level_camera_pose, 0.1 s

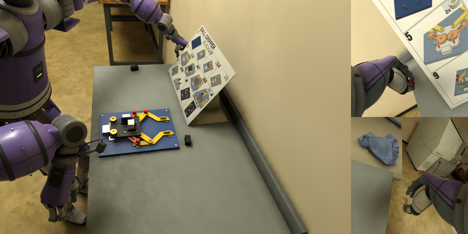R -227 646 279, 0 100 0, -21 0 -98, 28, tips 15 25 124, 24 68 125, 6 69 125, -10 40 66. L 100 687 1173, 1 100 1, -98 1 -21, 8, tips 16 -36 124, 24 -59 125, 6 -58 125, -10 -43 56. Base. Camera 1575, 7 70 71, 100 -10 0
R443661320500600500479500402028t500500500i500500500m500500500r500500500 L525672543501600501402501479008t500500500i500500500m500500500r500500500 B500500500

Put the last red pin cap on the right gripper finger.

Ri500499500 L511671539500600500402500479000t501485495i498507497m500508497
